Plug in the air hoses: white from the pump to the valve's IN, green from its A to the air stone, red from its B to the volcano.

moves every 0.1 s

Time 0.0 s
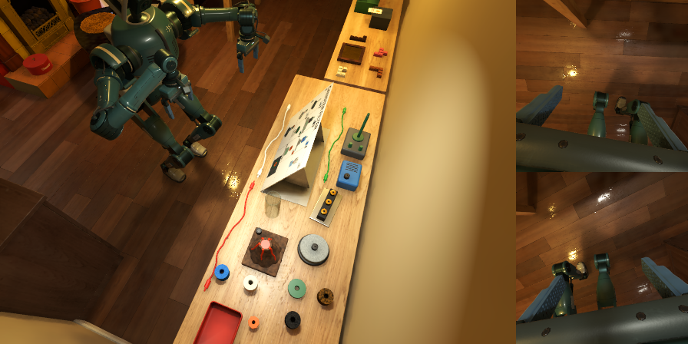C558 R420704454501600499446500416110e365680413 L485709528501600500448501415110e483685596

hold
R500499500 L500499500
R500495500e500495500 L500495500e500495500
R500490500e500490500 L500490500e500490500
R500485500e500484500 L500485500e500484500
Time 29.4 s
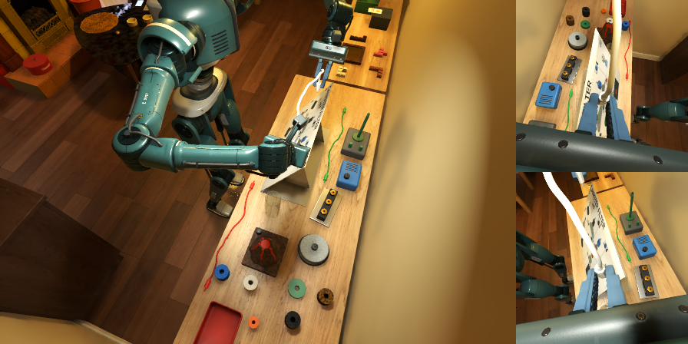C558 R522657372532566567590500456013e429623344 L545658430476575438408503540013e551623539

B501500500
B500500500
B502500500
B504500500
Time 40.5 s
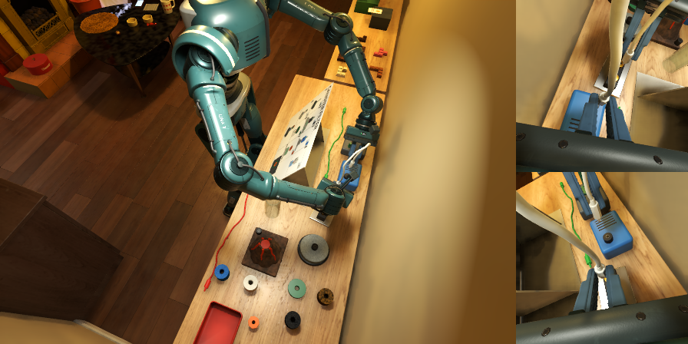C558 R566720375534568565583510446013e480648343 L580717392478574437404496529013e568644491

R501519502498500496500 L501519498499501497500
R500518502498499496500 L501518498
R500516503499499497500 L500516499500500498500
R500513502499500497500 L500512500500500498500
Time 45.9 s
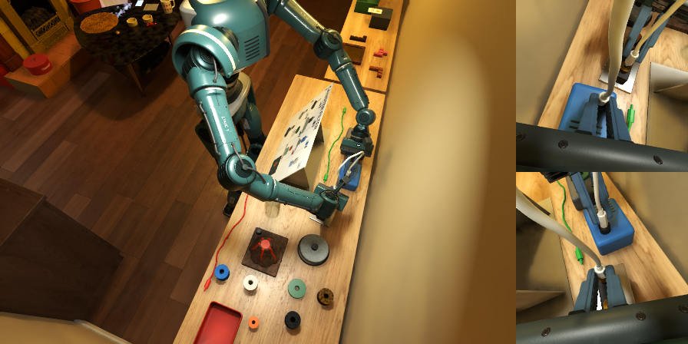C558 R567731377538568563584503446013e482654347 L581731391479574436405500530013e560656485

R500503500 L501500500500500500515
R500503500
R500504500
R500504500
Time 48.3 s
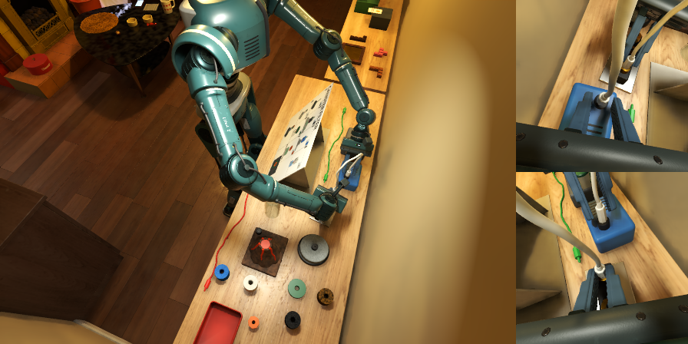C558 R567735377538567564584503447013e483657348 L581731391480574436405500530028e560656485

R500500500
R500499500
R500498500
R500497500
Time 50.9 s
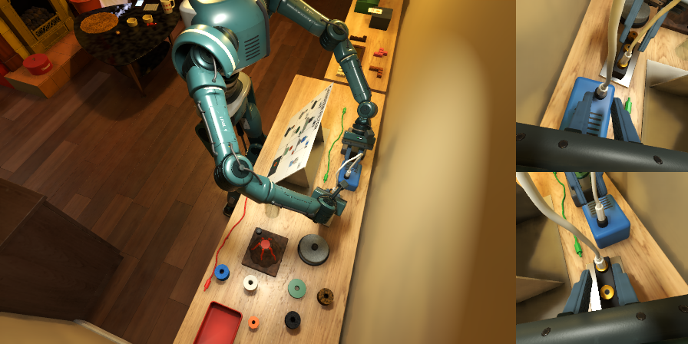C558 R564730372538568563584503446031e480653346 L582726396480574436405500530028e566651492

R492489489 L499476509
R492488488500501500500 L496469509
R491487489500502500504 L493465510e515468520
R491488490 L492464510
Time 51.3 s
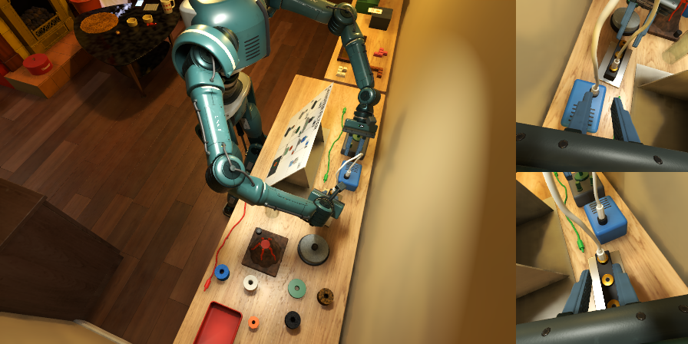C558 R561725367539568562583502445035e475650343 L580713400480574436405500530028e572641500

R491488490500501500506 L492467509
R491488490499501500500 L494474511502501499500
R491487490499502500500 L497479514504501499500e505472509
R490487491 L500483519506501498500
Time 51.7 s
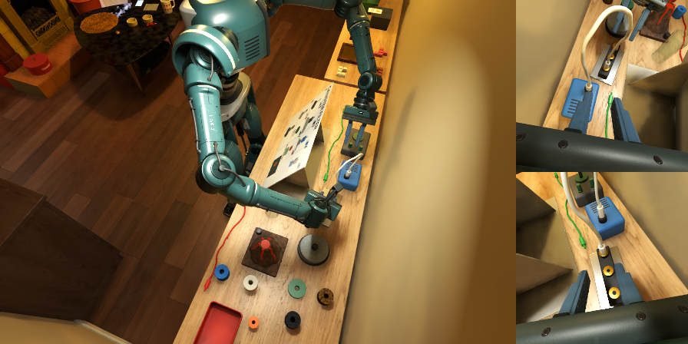C558 R557720363541569560582502443037e470646340 L579702405481577439405500531028e576628505

R490487491500501500503 L502486523508501497500
R490487491500501500500 L504488528509501497500
R489487492500502501500 L506489531510501497500
R488487492 L508489535510501497500e500475515
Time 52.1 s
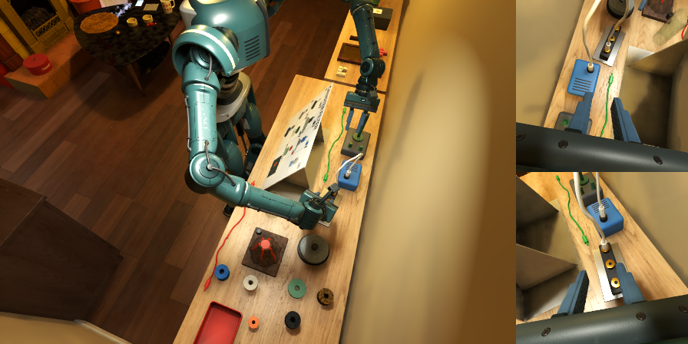C558 R552714359541569559581502441040e464642339 L581697418484585450405501532028e577617511

R489487493499501500503 L508489537509501497500
R491489494 L509491539509501497500e498477519
R493491496500501500500 L510493540510502497500
R495494497 L510493540510502497500
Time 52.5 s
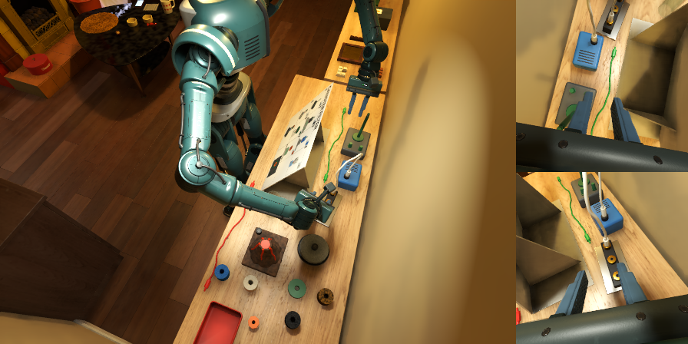C558 R549710357542569558580502440043e459639338 L584694432487591460406501533028e576608519

R497496498 L509494541510501497500e497491524
L509495540509501497500
R500499500 L510496539509501497500e497499524
Re501496499 L509498537510501496500
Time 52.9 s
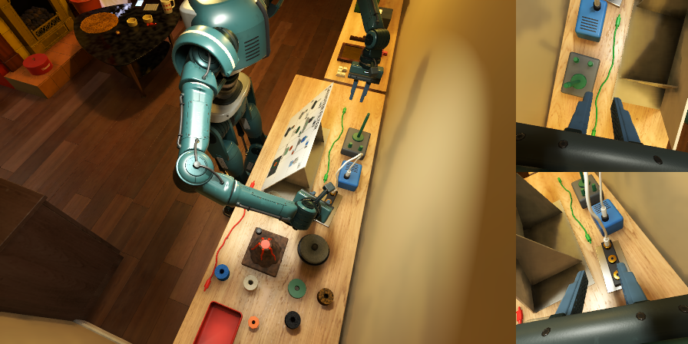C558 R548709356542569559580502440043e458639337 L589692451492596475406501535028e575605529

L508499535510501496500e498500518
L508501533510501497500
L508506533510500497500e498504513
L509510531510500496500e499509512
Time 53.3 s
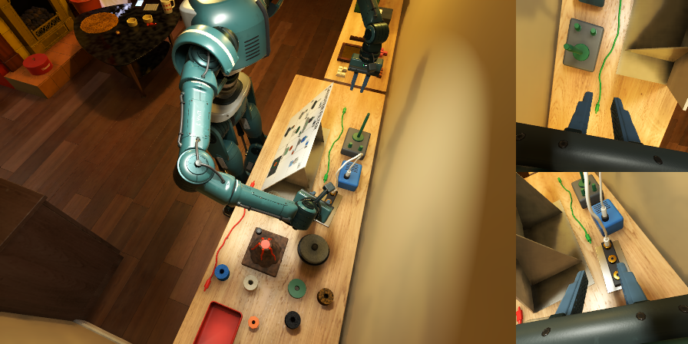C558 R548710357542569559580502440043e458637337 L593693466497599489407501536028e574605536

L508512530510500496500
L507515530509500497500e500508508
L507520531509500497500e500514509
L507522530510500496500e501517508
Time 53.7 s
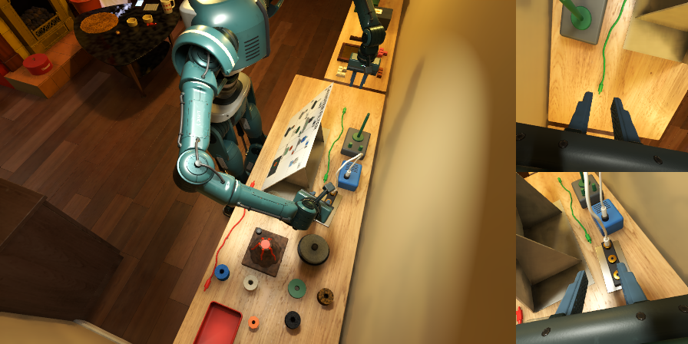C558 R548709356542569559580502440043e458637337 L596699477501600500407501536028e574609540

L507524528510500496500e501519507
L507524526509500497500
L506523523508500497500
L505520520507500497500e500513503
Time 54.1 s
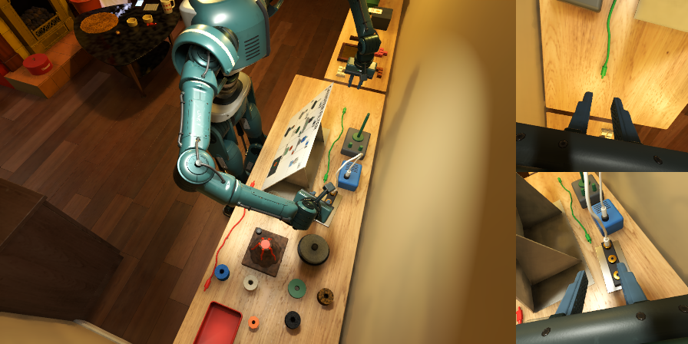C558 R548709357542569559580502440043e459637337 L599709488506599514407501536028e574616542

L504518517506500497500
L504515513504500498500e500513502
L504512509503500499503
L502508507502500499500
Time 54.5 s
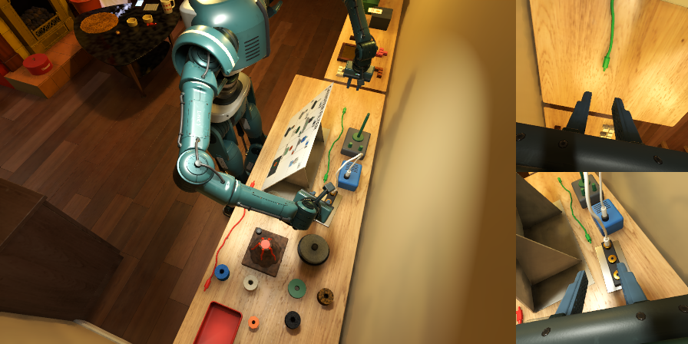C558 R548709357542569559580502440043e458637337 L600715494509598520407501536031e574621543

L501505504502500499496
hold
L500501501
hold
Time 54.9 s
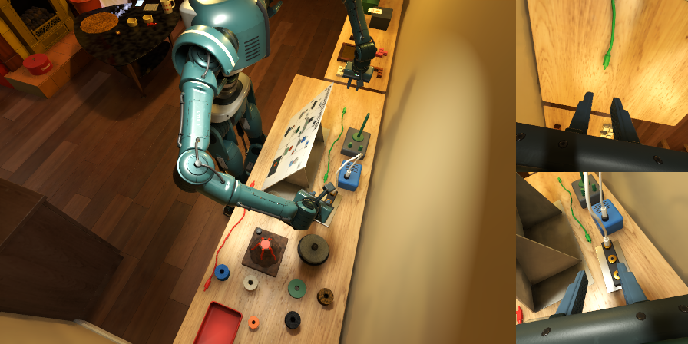C558 R548709356542569559580502440043e458637337 L601717495510597522407501536027e574622542

hold
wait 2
L500501500501500500500
L500504500502500499500
L500508500505500498500
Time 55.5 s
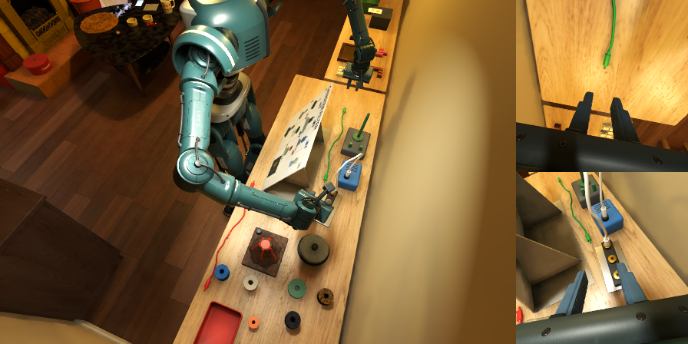C558 R548709356542569559580502440043e458637337 L601717495510597523407501536027e574622541

L500511501507500497500e503511487
L499513500509500497500e503516486
L499516500510500496500
L499518500511500496500
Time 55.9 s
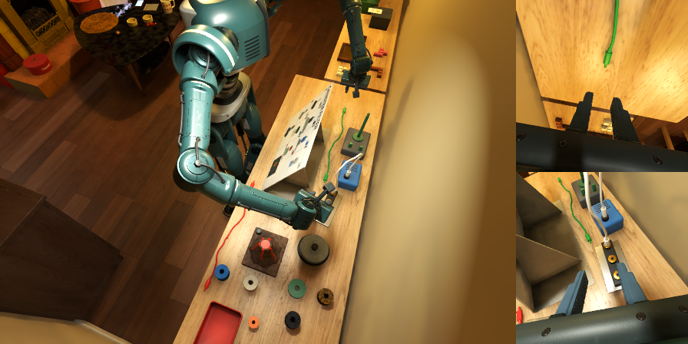C558 R548709357542569559580502440043e458637337 L601724496515592536407501536027e576627535

L500518499511500496500
L500518499511500496500e501519476
L499518499511500496500e498524479
L498519499510499496500
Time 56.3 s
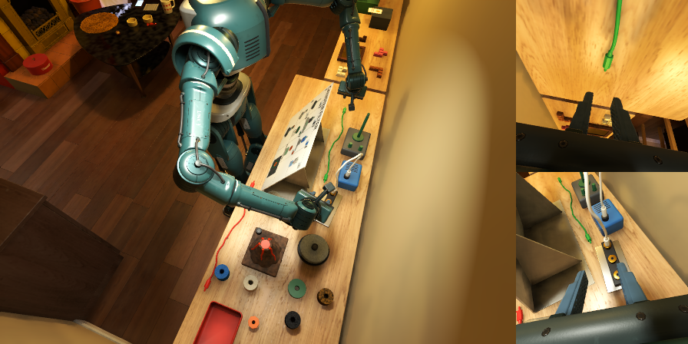C558 R548709356542569559580502440043e458637337 L600731496520584551407500536027e576636525

L499519499509499496500
L499521498509500497500
L499521496508500497500
L499521497507500497500
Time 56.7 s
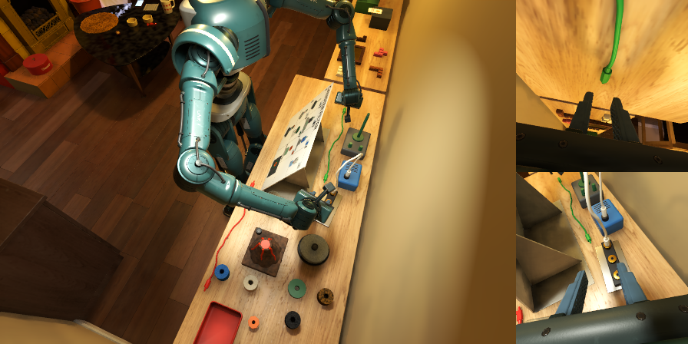C558 R548709356542569559580502440043e459637337 L600740495523576561406501535027e574645514

L499520498506499497500e490527485
L499519499504499498500
L499518500
L501512500
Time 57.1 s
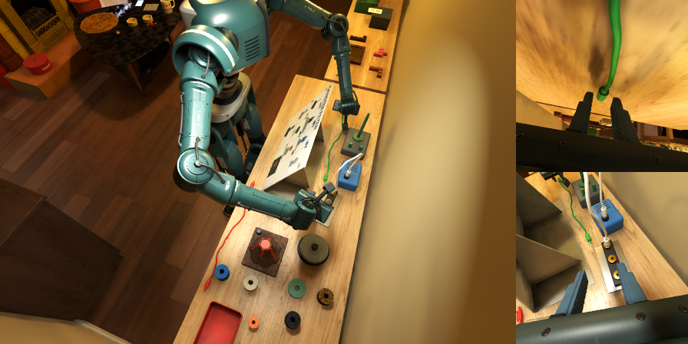C558 R548709357542569559580502440043e458637337 L600748495524572565406501534027e570654509

L500508500
hold
L500502500
hold
hold
L500500500500500500489
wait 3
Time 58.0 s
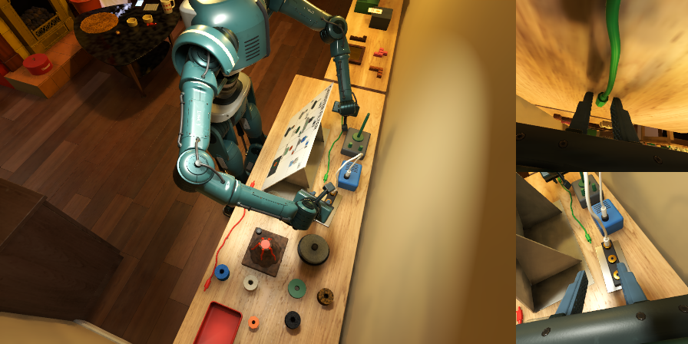C558 R548709356542569559580502440043e458637337 L600749495525572565406501534027e569655508

hold
hold
hold
hold
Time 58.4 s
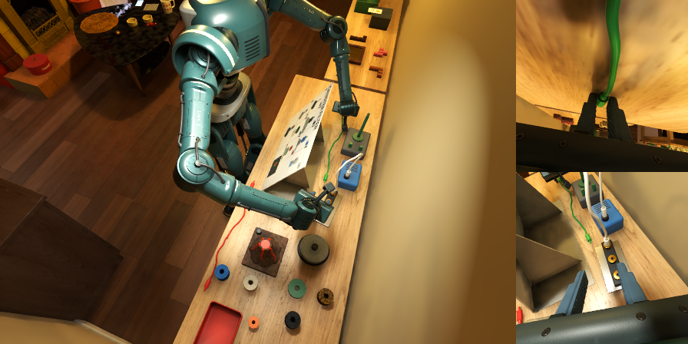C558 R548709356542569559580502440043e458637337 L600749495524572565406501534016e569655508

L500500500500500500484
hold
hold
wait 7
L500499500
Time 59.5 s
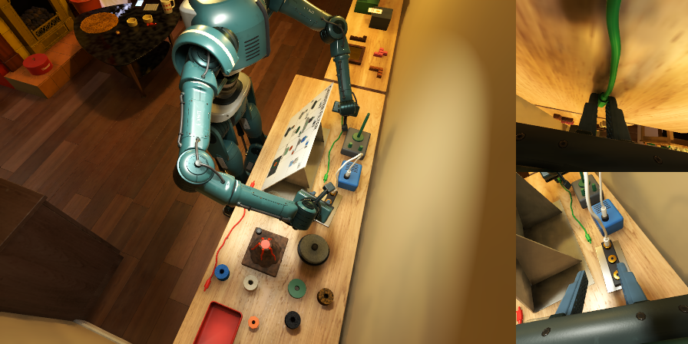C558 R548709356542569559580502440043e458637337 L600749495524572565406501534013e569655508

L500497500499501501500
L501495500498501501500
L501494499497500501500
L500492499496500502500
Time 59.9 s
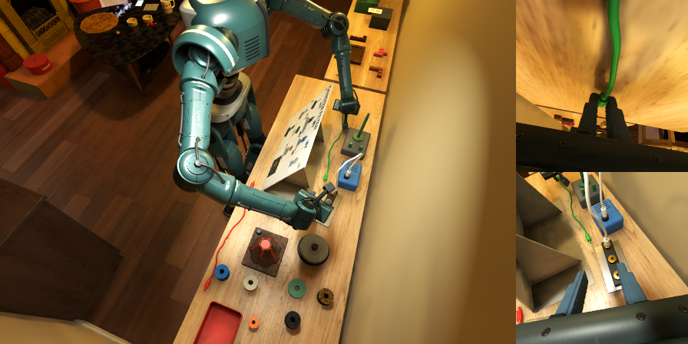C558 R548709356542569559580502440043e458637337 L600747494524575562406501535013e570654510

L500489499494501502500
L500486499493501502500
L500484499492500503500
L500483498491500504500
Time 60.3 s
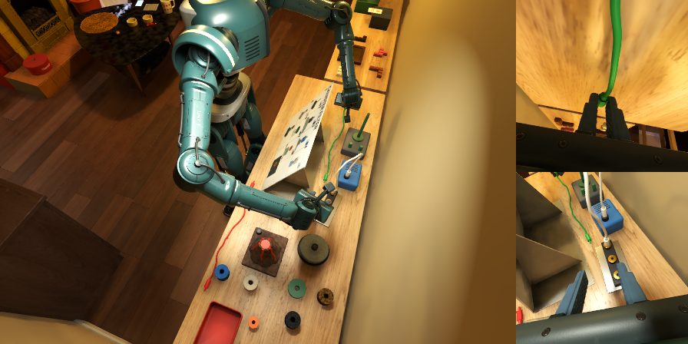C558 R548709356542569559580502440043e458637337 L600742494522581555407501536013e573648518

L500481498490501504500
L499479497489500505500
L499477496488500505500
L499475495487500505500e501480526
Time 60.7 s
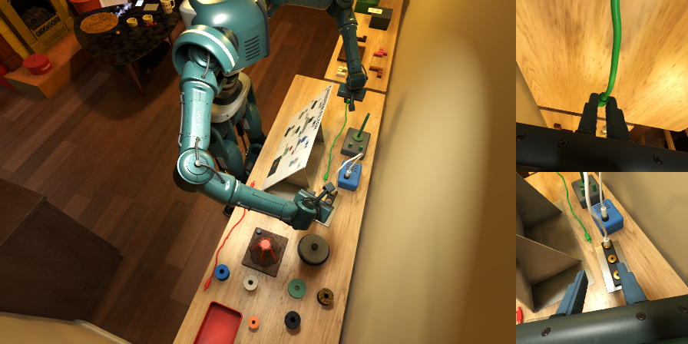C558 R548709356542569559580502440043e458637337 L599732492516591539407501537013e575640529

L498474494486500505500
L497472492486500506500
L497473492486500506500
L497473491486500506500
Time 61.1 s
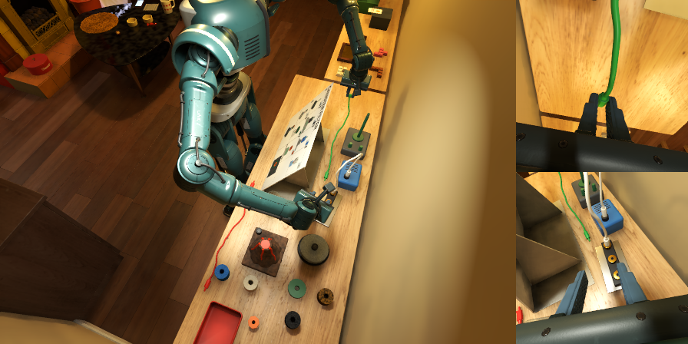C558 R548709356542569559580502440043e459637337 L598722489509597522407501536013e574633540

L497473491486500505500
L497473490489500504500
L496474490492500503500
L495475488494500503500
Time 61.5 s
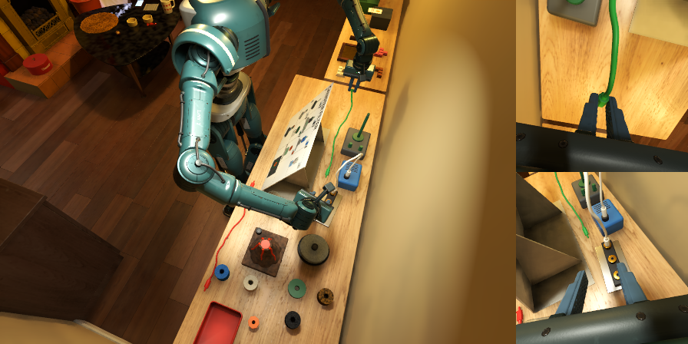C558 R548709357542569559580502440043e459637337 L596709484503600505407501536013e572629548

L495475486494499503500e500490502
L494475484494500503500
L493475482494500502500
L493475481494500502500
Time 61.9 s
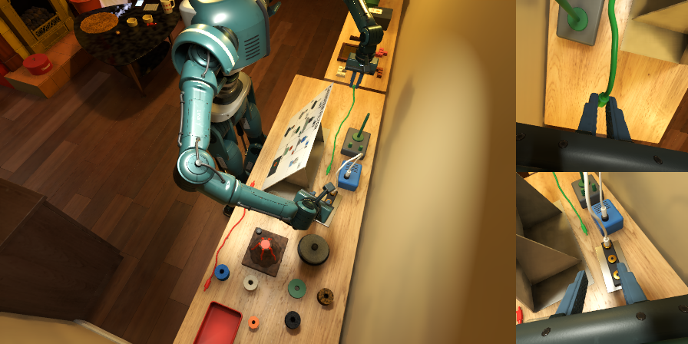C558 R548709356542569559580502440043e459637337 L594699477499600496407501536013e572625548

L492475480494500503500
L493475479494500503500
L492476478494500502500
Re499500500 L492476478494500502500e503491493
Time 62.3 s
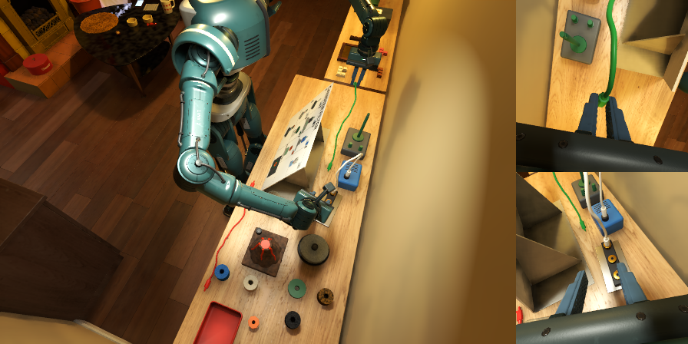C558 R548709356542569559580502440043e459637337 L590688468496599488407501536013e573623547

L492477478494500502500
L492478479495500502500
L492478479497500502500
L492478479498500501500
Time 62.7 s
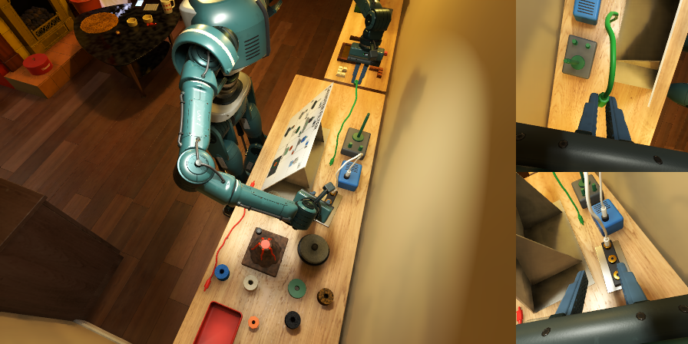C558 R548709357542569559580502440043e459637337 L587679459493598482407500536013e574620543

L491479479498500501500
L491480479
L491480479
L491480478499500500500e503488481
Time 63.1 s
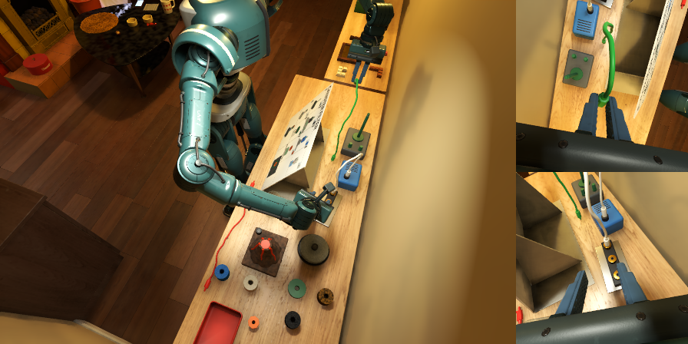C558 R548709356542569559580502440043e459637337 L583670450493598480407500536013e576616536

L491480477
L490482477499500501500
L490482477
L490482476498500500500
